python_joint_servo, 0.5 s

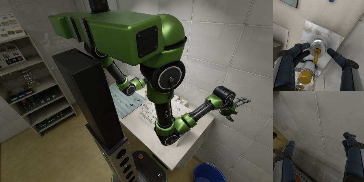R joints 24 -1 120 -6 -99 -5, 539 -436 294, 78 -37 -50, 51 -9 86, 126, tips 0 -75 146, 12 74 147, -12 74 147. L joints -5 14 78 -14 -60 -156, 603 198 107, -8 -2 -100, 96 28 -9, 46, tips 0 32 146, 12 -31 147, -12 -31 146. Torso joints 770. Base. Camera -224 -471 939, 48 63 -61, 73 -67 -12
right.servo_j([0.411, -0.024, 2.098, -0.100, -1.725, -0.092])
right.gripper.move(0.126)
right.move_thumb(0.000, -0.075, 0.146)
right.move_index(0.012, 0.074, 0.147)
right.move_middle(-0.012, 0.074, 0.147)
left.servo_j([-0.079, 0.249, 1.369, -0.237, -1.049, -2.722])
left.gripper.move(0.046)
left.move_thumb(0.000, 0.032, 0.146)
left.move_index(0.012, -0.031, 0.147)
left.move_middle(-0.012, -0.031, 0.146)
torso.move(0.770)
base.move(0.000, 0.000, 0.000)

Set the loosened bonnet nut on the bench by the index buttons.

left.servo_j([-0.077, 0.247, 1.372, -0.229, -1.045, -2.734])
left.gripper.move(0.037)
left.move_thumb(0.000, 0.027, 0.146)
left.move_index(0.012, -0.026, 0.147)
left.move_middle(-0.012, -0.027, 0.146)
